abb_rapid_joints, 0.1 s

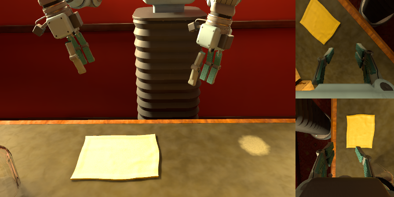R joints 69 15 37 23 -114 -98, 527 -274 1047, -7 30 -95, 100 4 -6, 63. L joints 67 -11 34 9 -98 56, 555 67 1006, 1 -22 -97, -70 69 -17, 63. Torso joints 432. Camera 1215 -63 1271, -89 -3 -45, -2 100 -2
T_ROB_R: MoveAbsJ [68.8,15.2,37.3,23.3,-113.9,-98.2], vmax, fine, tool0;
T_ROB_R: g_MoveTo 63.2;
T_ROB_L: MoveAbsJ [66.6,-10.6,34.3,8.6,-98.3,56.0], vmax, fine, tool0;
T_ROB_L: g_MoveTo 62.7;
Set_torso [432.2];

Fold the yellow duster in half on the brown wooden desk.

T_ROB_R: MoveAbsJ [69.1,15.2,36.4,23.2,-113.5,-98.4], vmax, fine, tool0;
T_ROB_R: g_MoveTo 53.9;
T_ROB_L: MoveAbsJ [68.0,-12.5,32.1,10.9,-97.0,67.4], vmax, fine, tool0;
T_ROB_L: g_MoveTo 54.9;
